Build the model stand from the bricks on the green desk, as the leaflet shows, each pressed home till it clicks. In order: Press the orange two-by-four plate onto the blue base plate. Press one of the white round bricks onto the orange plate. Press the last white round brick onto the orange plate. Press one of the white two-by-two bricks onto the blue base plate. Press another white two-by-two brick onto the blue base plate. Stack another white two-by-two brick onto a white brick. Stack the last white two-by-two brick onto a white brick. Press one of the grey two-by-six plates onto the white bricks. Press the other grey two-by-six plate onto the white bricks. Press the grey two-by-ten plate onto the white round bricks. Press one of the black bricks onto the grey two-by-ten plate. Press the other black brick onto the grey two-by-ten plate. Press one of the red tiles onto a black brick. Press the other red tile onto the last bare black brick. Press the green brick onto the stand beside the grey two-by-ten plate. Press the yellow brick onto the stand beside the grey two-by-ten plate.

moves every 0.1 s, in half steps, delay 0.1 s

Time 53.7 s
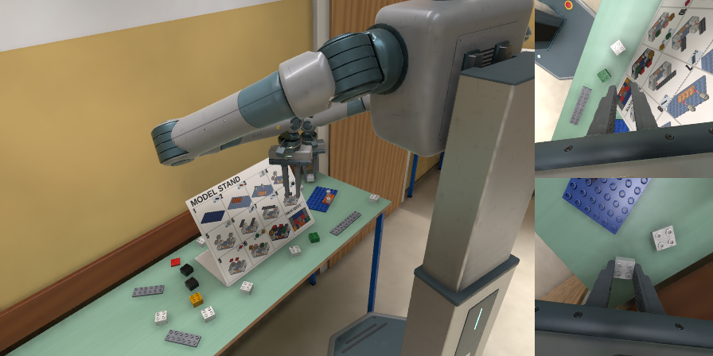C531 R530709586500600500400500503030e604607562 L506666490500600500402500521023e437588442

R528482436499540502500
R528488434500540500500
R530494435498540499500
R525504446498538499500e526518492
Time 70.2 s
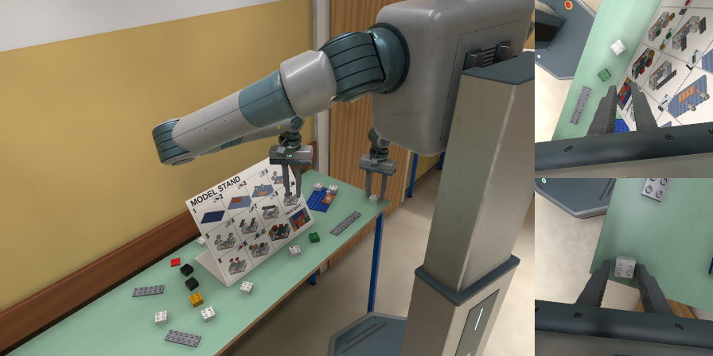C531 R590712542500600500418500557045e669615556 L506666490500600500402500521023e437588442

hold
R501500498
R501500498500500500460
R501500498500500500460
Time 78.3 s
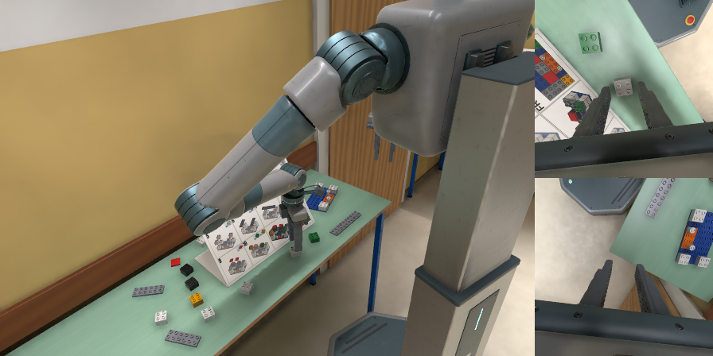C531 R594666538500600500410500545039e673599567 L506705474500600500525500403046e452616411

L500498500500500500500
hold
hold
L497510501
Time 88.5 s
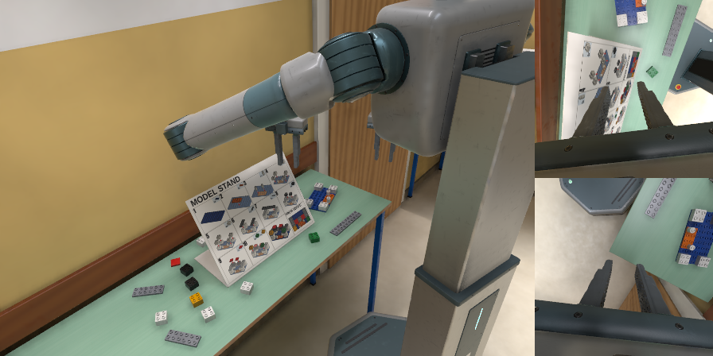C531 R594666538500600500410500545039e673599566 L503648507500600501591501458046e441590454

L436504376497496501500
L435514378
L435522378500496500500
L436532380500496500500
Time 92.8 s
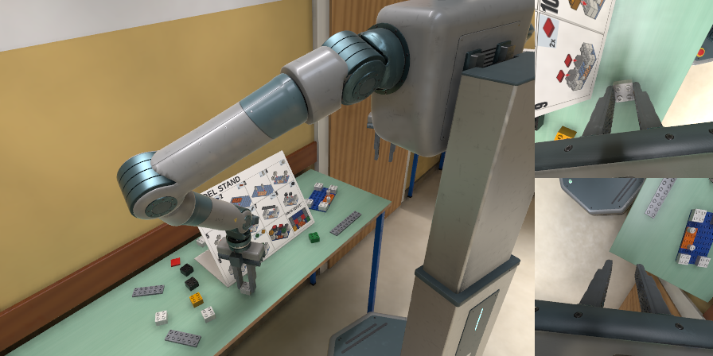C531 R593666538500600500410500545039e673599567 L465712437500600500594500465030e439583385

L512476508
L525454518
L553436538
L578436556
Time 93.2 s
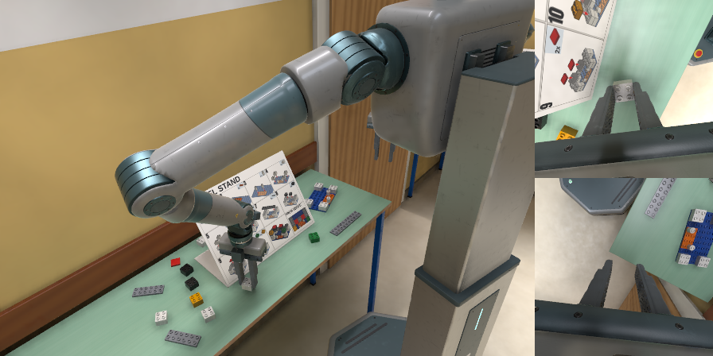C531 R593666538500600500410500545039e673599567 L467708439500600500594500466030e438582385

L596442573500502500500
L599450581e505558562
L601458586500504500500e509570577
L599464590500504500500e513578590
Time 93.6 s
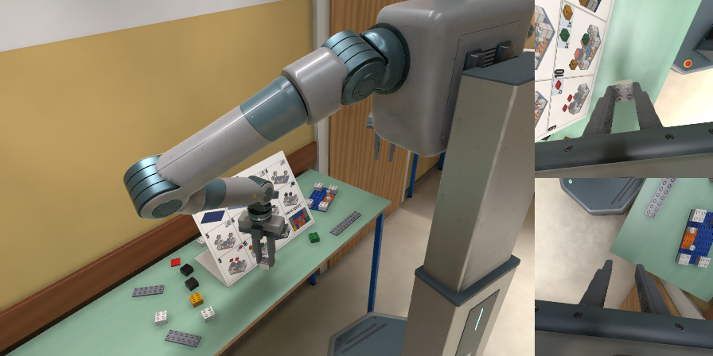C531 R594666538500600500410500545039e673599567 L483698451500600500594500465030e439587391

L597470591500504500500e521582598
L591472593500504500500
L587474593500504500500
L584474599500506500500
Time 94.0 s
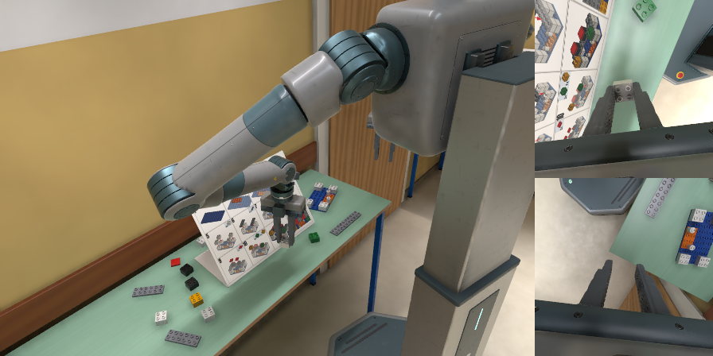C531 R593666538500600500410500544039e673599567 L499693467500600500593500462030e442601406

L584480605
L582486613500504500500
L578492618500504500500
L573494619502504501500e556540632
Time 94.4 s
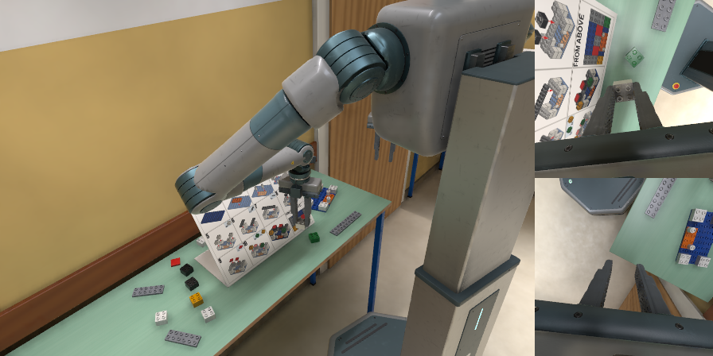C531 R594666538500600500410500545039e673599567 L514690486500600500592500460030e449613427

L565498621502504501500
L561502621502504501500
L558504622500504500500
L558508622502504501500
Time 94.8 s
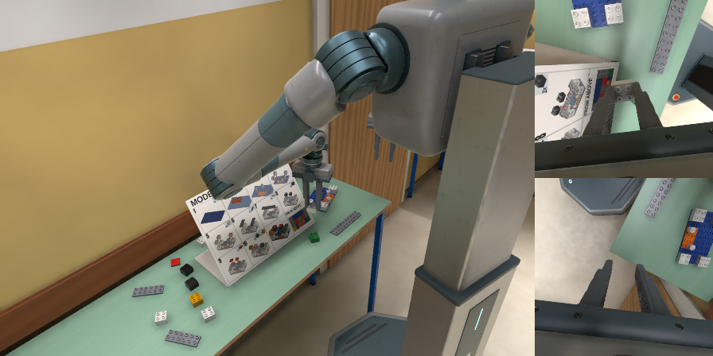C531 R594666538500600500410500544039e673599567 L525690507499600500591500458030e460619449

L555518620503504499500
L550532611
L537548587503502499500
L524558557
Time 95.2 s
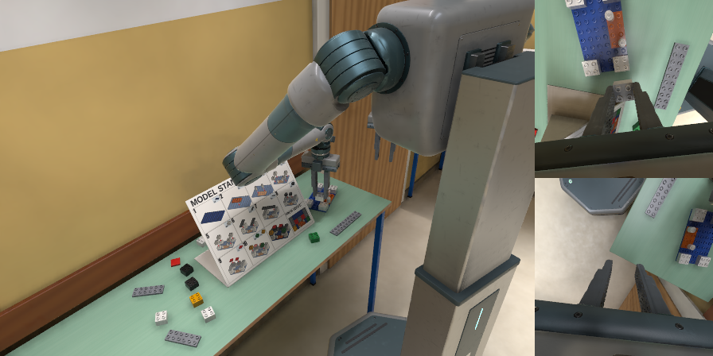C531 R594666538500600500410500545039e673599567 L535694528500600499590500456030e472621467

L512552527
L505536509
L502518501
L501508498
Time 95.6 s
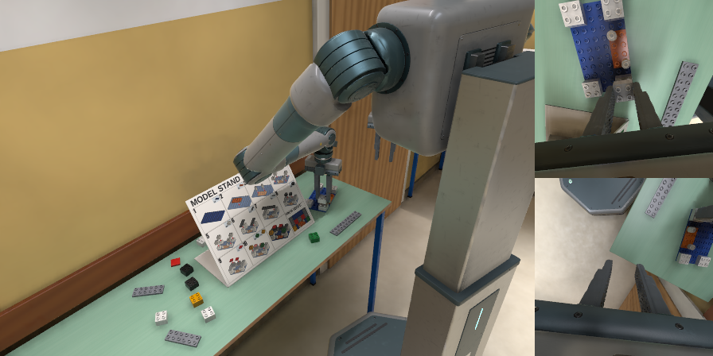C531 R594666538500600500410500545039e673599566 L537702533500600500590500455030e479624472

L501504498
hold
hold
hold
hold
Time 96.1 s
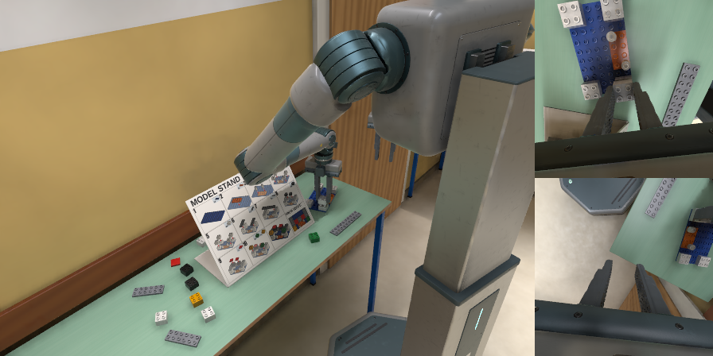C531 R594666538500600500410500545039e673599566 L537703534500600500590500455030e480624472

hold
L498498495
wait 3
L499502497
L500504496
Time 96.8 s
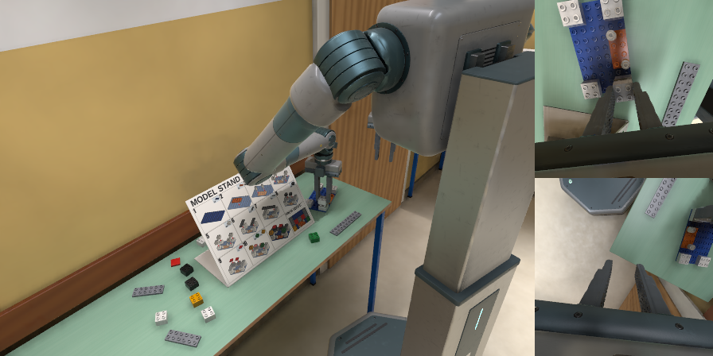C531 R594666538500600500410500545039e673599566 L537703533500600500590500455030e479624472

L500508496
L502508496
L501508498
L501506498
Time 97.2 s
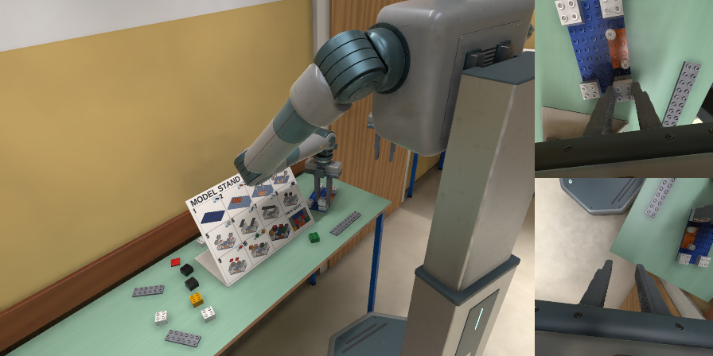C531 R594666538500600500410500545039e673599566 L537705533500600500590500456030e480625471

L501510498
L501516498
L501520498
L501524498
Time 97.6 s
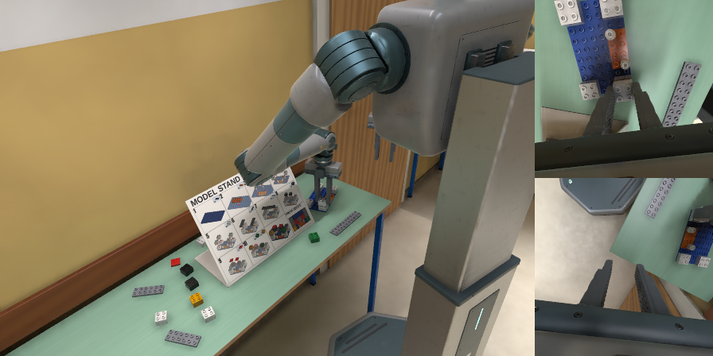C531 R594666538500600500410500544039e673599566 L537705533500600500590500455030e480625471

L501526498
hold
L503520499
L503514499
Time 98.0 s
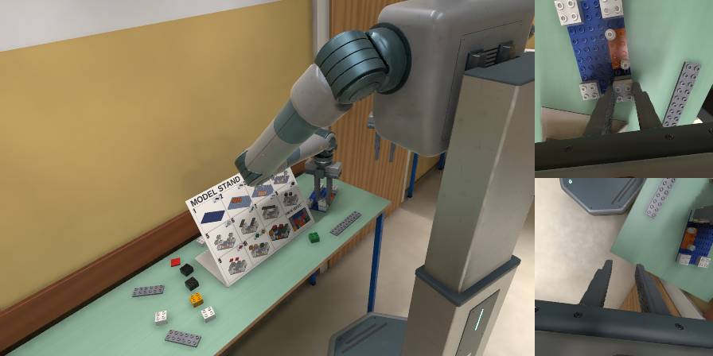C531 R594666538500600500410500544039e673599566 L537705533500600500590500455030e480625471

L503512499
hold
hold
hold
L501504498
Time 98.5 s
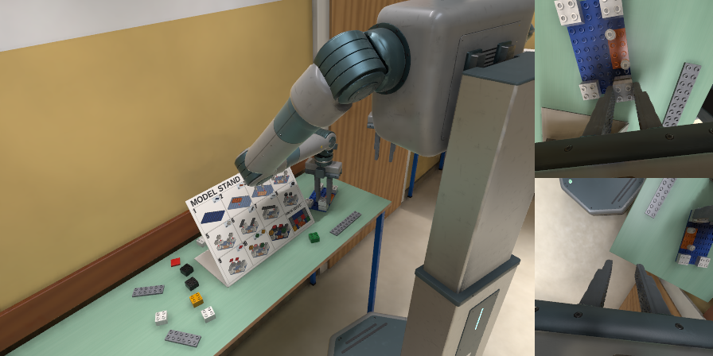C531 R594666538500600500410500545039e673599567 L537705533500600500590500455030e480625472

L501496498
L503494499497500501500
L504492502497498501500
L503494499497498501500
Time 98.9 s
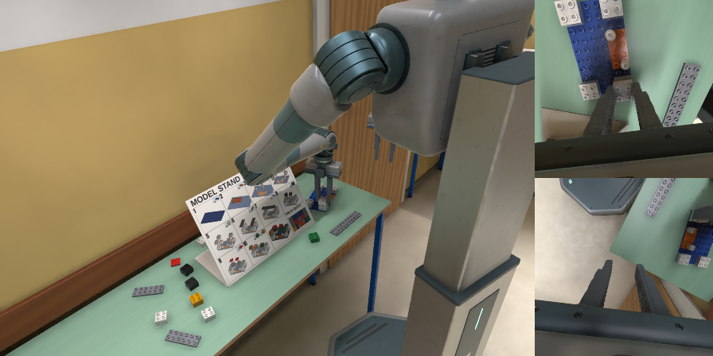C531 R594666538500600500410500545039e673599567 L537705533500600500590500455030e480625472

hold
hold
hold
hold
L498500499
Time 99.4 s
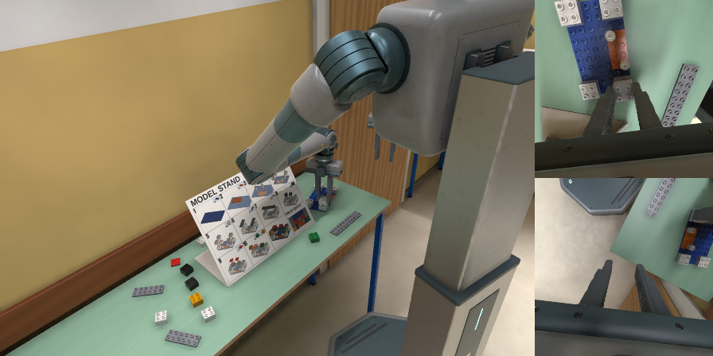C531 R594666538500600500410500545039e673599567 L538704534499600499590500456030e481624473

L498502499500502500500
hold
L499502497
L497502497
L497506497
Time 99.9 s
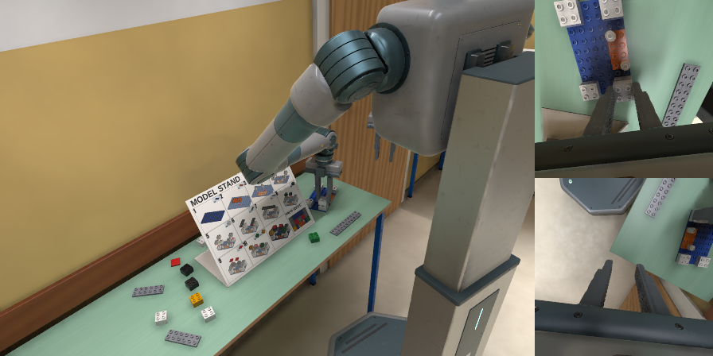C531 R594666538500600500410500545039e673599566 L538705534499600499590500456030e481624473

L497508497
L497510497
L497516497
L497518497
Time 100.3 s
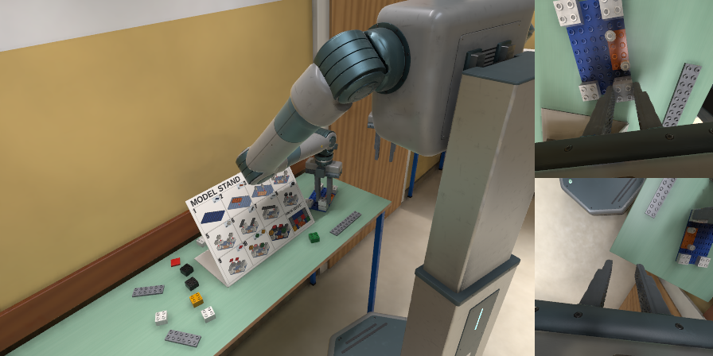C531 R594666538500600500410500545039e673599566 L537705534499600499590500455030e481624473

hold
hold
L499508497
L499502497
hold
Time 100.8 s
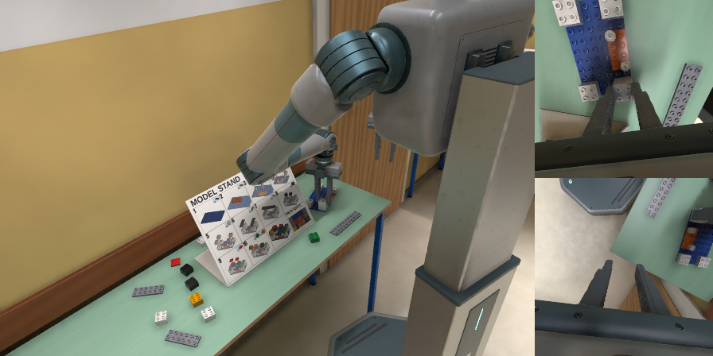C531 R594666538500600500410500545039e673599566 L537706534499600499590500455030e481625473

L501500498
hold
hold
L499500497500500500515
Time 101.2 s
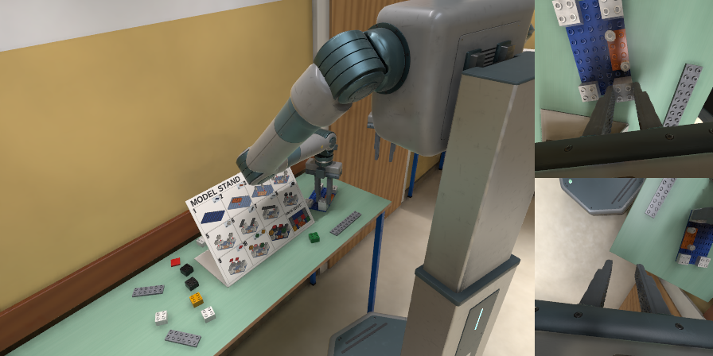C531 R594666538500600500410500544039e673599567 L537706534499600499590500455030e481625473

L499500497500500500509
hold
hold
L501484494
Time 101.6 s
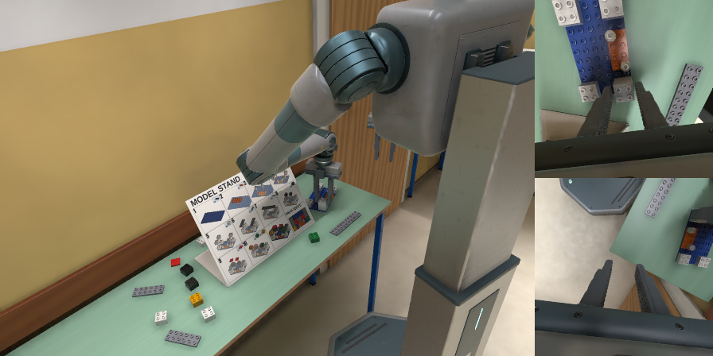C531 R594666538500600500410500545039e673599567 L537706534499600499590500455039e481625473

L501460489
L494440466
L479434431500502500500
L467442395500504500507
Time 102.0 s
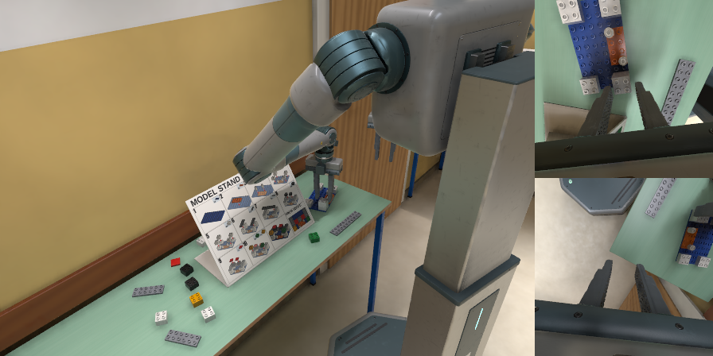C531 R594666538500600500410500545039e673599566 L537700531499600499590500455039e479623472

L459454369501508498500
L459466360501510498500
L460474358500514500500
L460480363500516500500
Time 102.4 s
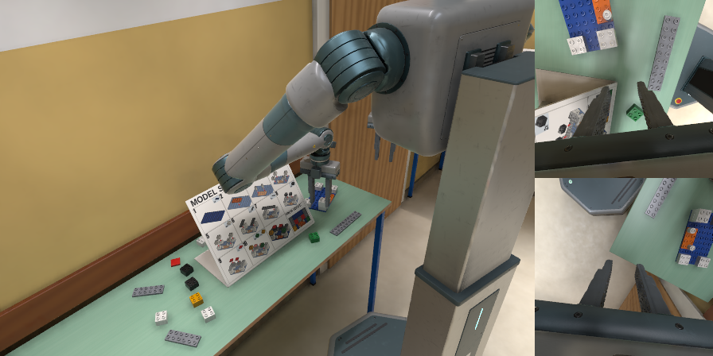C531 R594666538500600500410500544039e673599566 L530692510500600500587500451046e466621458

L461486365500518500500
L456492367498518499500
L446496374497518501500
L434498375497518501500
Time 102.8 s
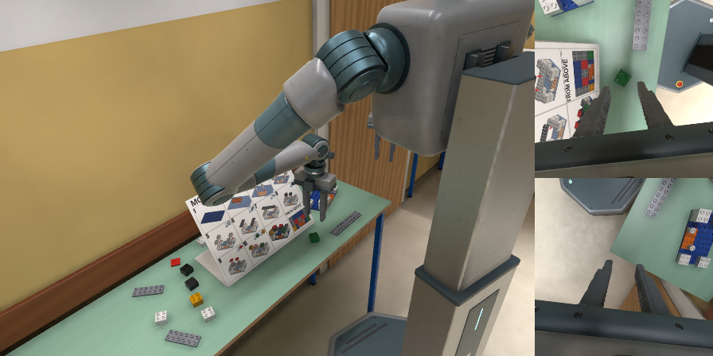C531 R594666538500600500410500545039e674599566 L523689487500600501582501442046e455617440

L424500379498518499500
L418500378498520499500
L418500383500520500500
L418502387500520500500
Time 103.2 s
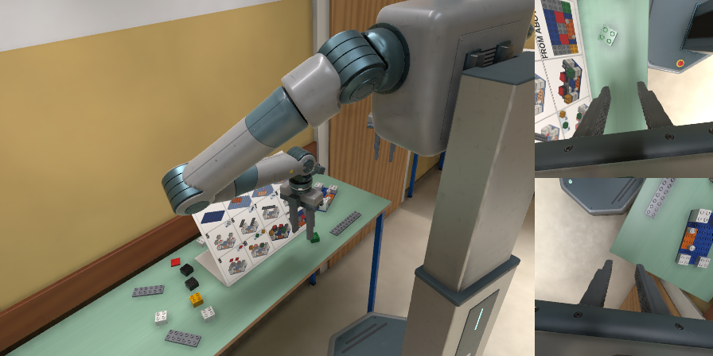C531 R594666538500600500410500545039e673599567 L509689466500600500575500433046e445607418

L412504389500518500500e463394384
L405508392500518500500e473388393
L398512396500518500500
L395514403500520500500
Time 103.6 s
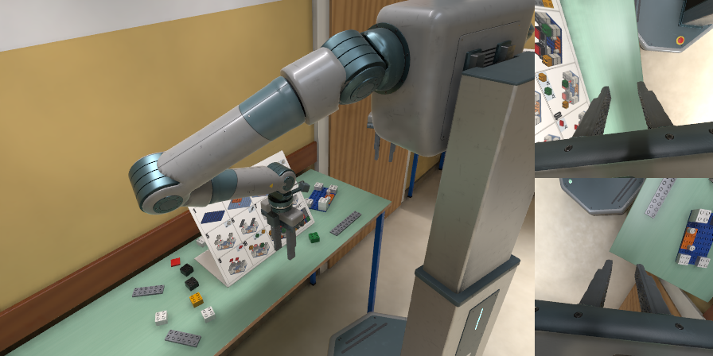C531 R594666538500600500410500545039e673599566 L494691447500600500566500425046e438589397

L391516412500520500500
L386518418500520500500
L382516426499518502500
L380516431499516502500
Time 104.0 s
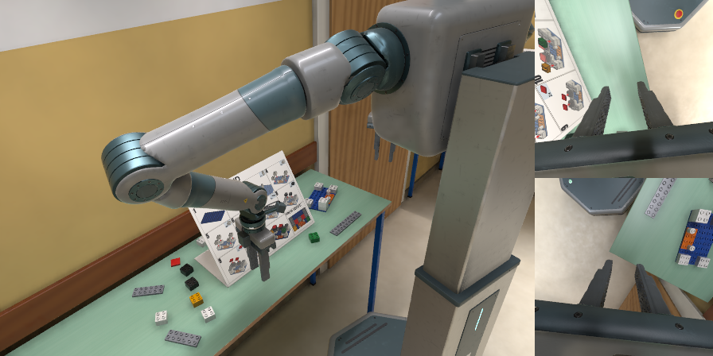C531 R593666538500600500410500545039e673599566 L474694432500600500557500418046e437572382

L381516434500514500500
L380522436500512500500
L380526440500510500500
L392534448
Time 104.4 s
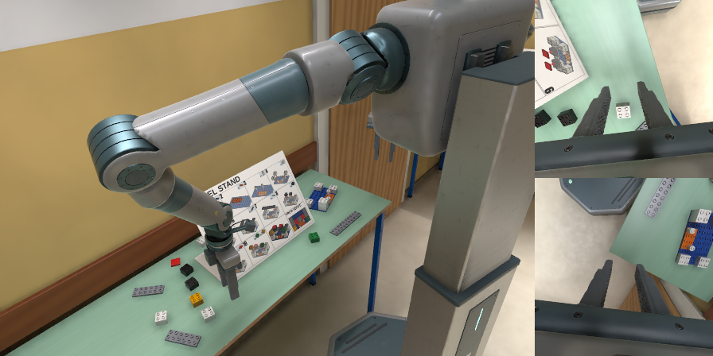C531 R593666538500600500410500545039e673599566 L453698421500600500550500413046e438561375

L414542462499504502500
L445538477
L475524488
hold
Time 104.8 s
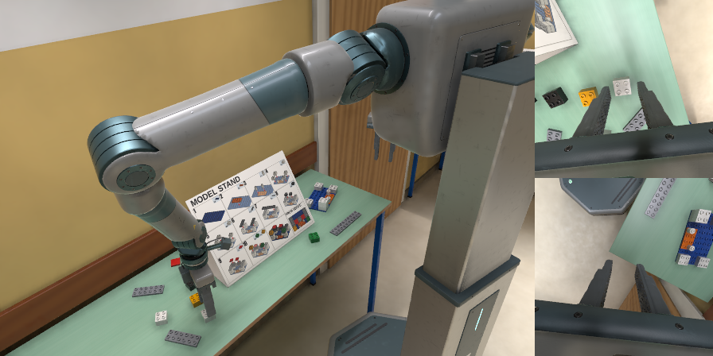C531 R593666538500600500410500545039e673599566 L439705415500600500548500412046e438561375

hold
hold
hold
hold
hold
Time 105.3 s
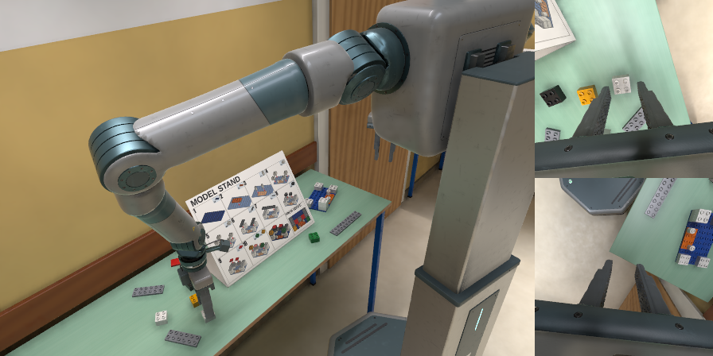C531 R593666538500600500410500545039e673599566 L438705414500600500548500412046e438562375

L504498502
hold
hold
hold
L501510503
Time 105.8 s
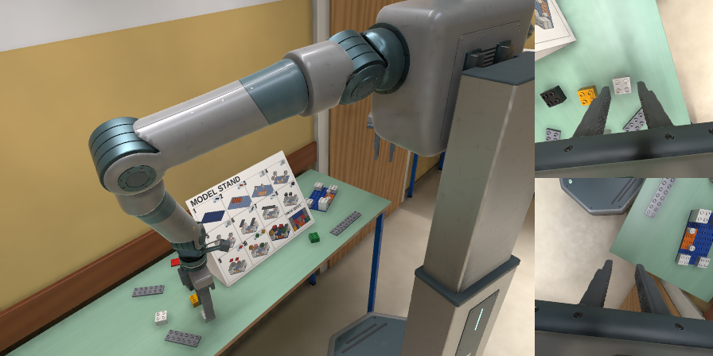C531 R593666538500600500410500544039e673599566 L438705414500600500548500412046e437562375

L500522504
L503534503
L502534501
L502526501
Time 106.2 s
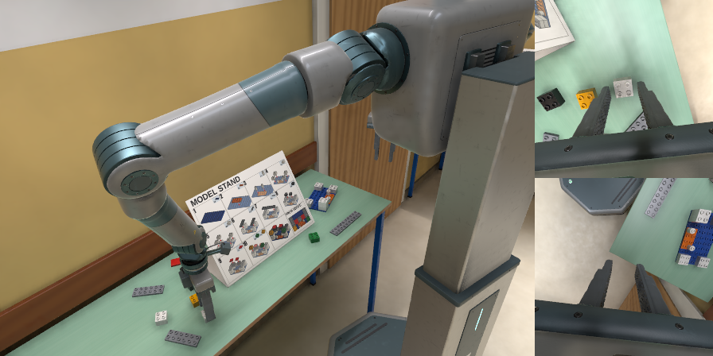C531 R593666538500600500410500545039e673599566 L438709415500600500547500412046e437565377

L502516501
hold
L501502498
hold
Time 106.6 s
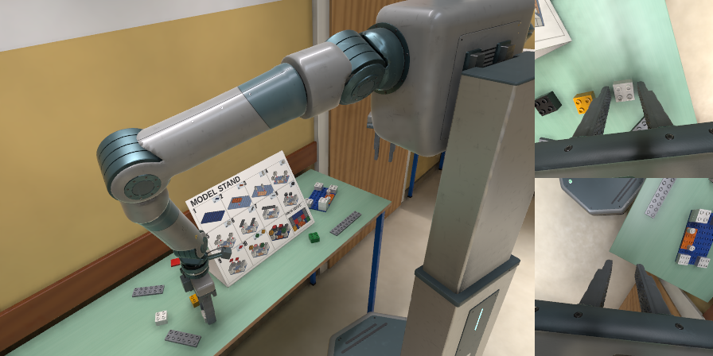C531 R593666538500600500410500545039e673599566 L438712415500600500548500412046e437568379

L503498499500500500460
L503498499500500500460
L503498499500500500468
hold
hold
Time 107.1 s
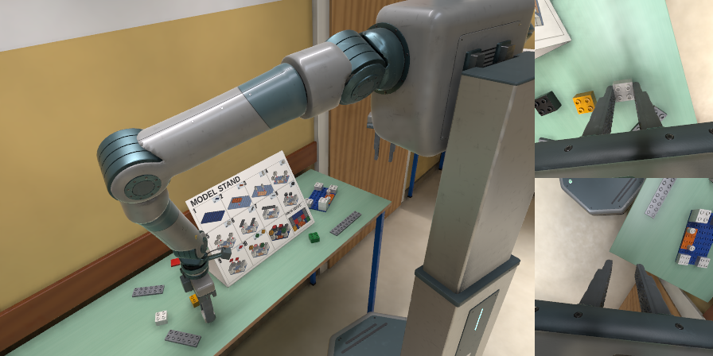C531 R593666538500600500410500545039e673599566 L438713415500600500548500412030e437568379

hold
L505468503
L510438507
L517402521502498501500
L529386538502496501500
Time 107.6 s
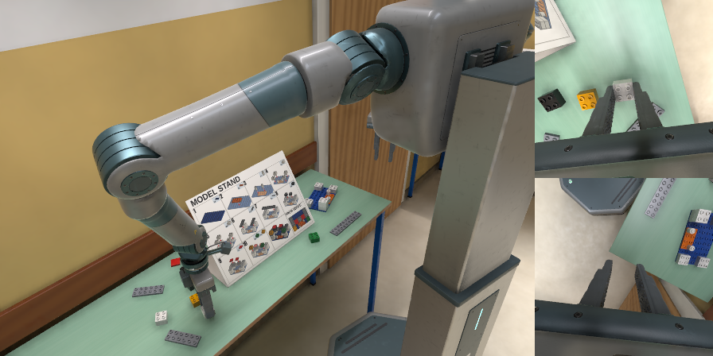C531 R593666538500600500410500544039e673599566 L439707416500600500548500412030e437565377

L540382556501494498500
L550386569501490498500
L556396579501488498500
L561406583500486500500
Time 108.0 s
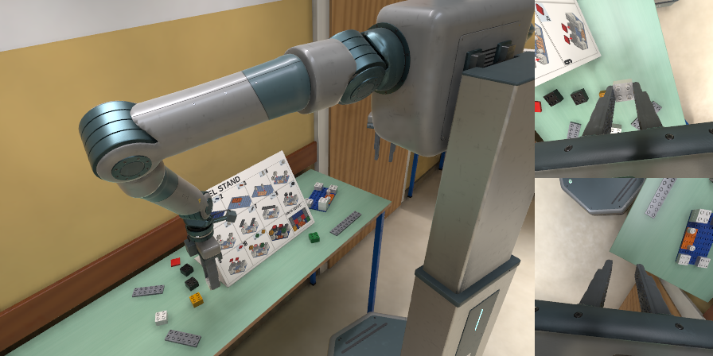C531 R594666538500600500410500545039e673599566 L445687425500600500551500414030e438554372

L564416591500484500500
L567426599500482500500
L571434603500482500500
L572440606500482500500e475550568
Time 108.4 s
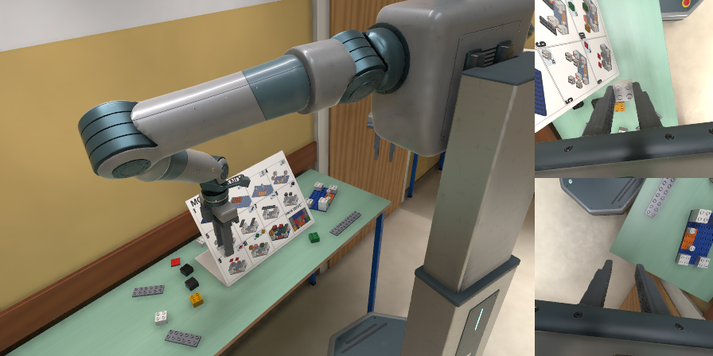C531 R593666538500600500410500545039e673599567 L456673441499600500560501420030e437554374

L572444606500482500500e473554582
L569446607500482500500
L572452606498482499500
L576458608500482500500
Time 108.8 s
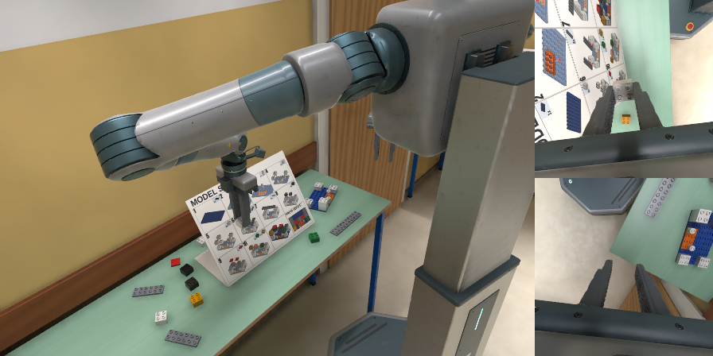C531 R593666538500600500410500544039e673599567 L468663460499600500568501427030e433564387

L578462613500482500500
L582464617500482500500e492562651
L582464619500482500500
L581464617500482500500
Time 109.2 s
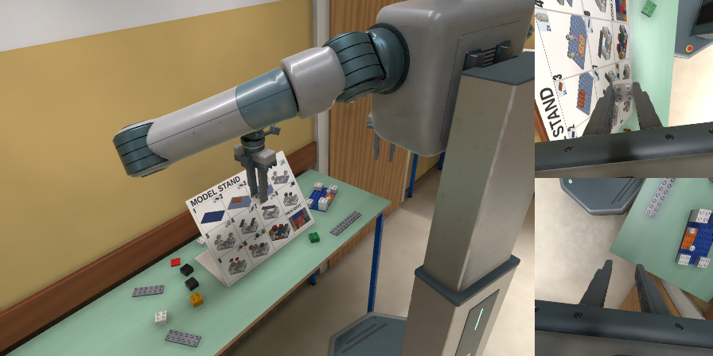C531 R593666538500600500410500545039e673599567 L479658477500600500575500434030e431575409

L580468614502482501500
L581474610503482499500
L581482610503482499500
L581490615502482501500
